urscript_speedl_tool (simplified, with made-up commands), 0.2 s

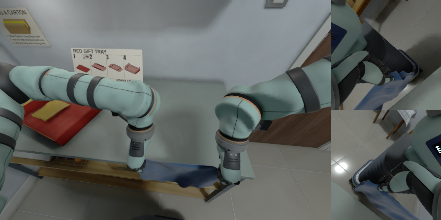R 147 378 115, 2 98 21, -13 21 -97, 0, tips 12 32 106, 20 40 105, 5 41 107. L -82 378 147, 2 98 21, 13 -21 97, 0, tips 13 -29 105, 16 -42 105, 4 -40 105. Base. Head 8 36. Camera 1313, -2 73 68, 100 3 0

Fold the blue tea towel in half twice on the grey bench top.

right: speedl(in_tool([0.004, 0.017, 0.131, -0.06, 0.02, 0.00]), a=5)
right: rq_move(255)
right: set_thumb([0.000, 0.000, 0.000])
right: set_index([0.000, 0.000, 0.000])
right: set_middle([0.000, 0.000, 0.000])
left: speedl(in_tool([0.002, -0.018, 0.133, 0.04, 0.01, 0.00]), a=5)
left: rq_move(255)
left: set_thumb([0.000, 0.000, 0.000])
left: set_index([0.000, 0.000, 0.000])
left: set_middle([0.000, 0.000, 0.000])
set_base([0.000, 0.000, 0.00])
set_head([0.00, 0.00])
